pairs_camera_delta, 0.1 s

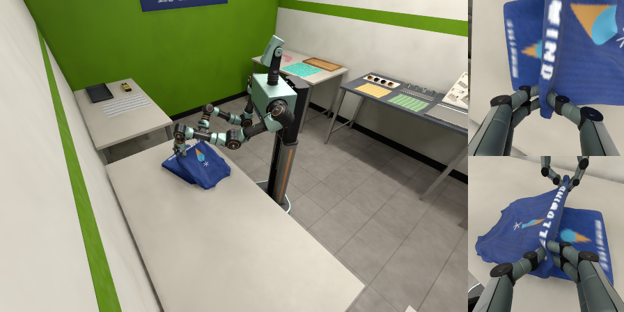R -242 -114 1534, -23 97 -3, -94 -22 25, 1, tips 0 -8 143, 12 9 145, -12 10 145. L -358 -7 1419, -19 58 79, 76 59 -25, 3, tips 0 9 142, 12 -11 145, -12 -11 145. Base. Camera 1895, 0 -75 -67

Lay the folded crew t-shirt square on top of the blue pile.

R: position x=-5 y=-1 z=+5 rotation rx=-0.3 ry=+0.2 rz=-0.3 grip=-1 thumb thumb_x=+0 thumb_y=+23 thumb_z=-14 index index_x=+0 index_y=-20 index_z=-10 middle middle_x=+0 middle_y=-21 middle_z=-10 | L: position x=-5 y=-2 z=+5 rotation rx=-0.3 ry=+0.2 rz=-0.2 grip=-3 thumb thumb_x=+0 thumb_y=-22 thumb_z=-13 index index_x=+0 index_y=+19 index_z=-9 middle middle_x=+0 middle_y=+18 middle_z=-8 | base forward=+21 left=-36 turn_left=+1.8
